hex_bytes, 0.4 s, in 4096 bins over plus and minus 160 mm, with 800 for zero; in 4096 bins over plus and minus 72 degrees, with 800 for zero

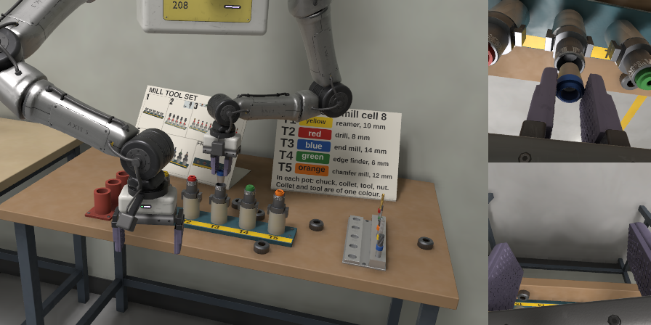R -143 496 805, 0 100 0, -100 0 -2, 94. L -30 559 1310, 1 100 0, 97 -1 -25, 24. Base. Camera 736, 2 38 93, 100 -6 0

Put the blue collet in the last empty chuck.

8008008008008008000007F67FC93B800800800D80800800800
